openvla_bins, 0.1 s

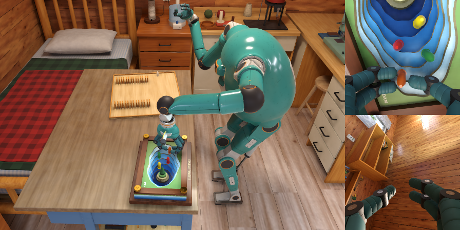R 42 -631 1722, -42 1 -91, 87 -27 -40, 20, tips 0 -20 145, 12 18 147, -12 18 147. L -13 149 1213, 4 79 62, -95 -15 26, 15, tips 0 17 129, 12 -16 130, -12 -15 130. Base. Camera 1765, 0 -78 -62

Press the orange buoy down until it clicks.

128 128 128 128 128 128 42 128 128 128 128 128 128 128 128 128 130 125 124 128 126 131 31 128 128 128 128 128 128 128 128 128 128 128 128
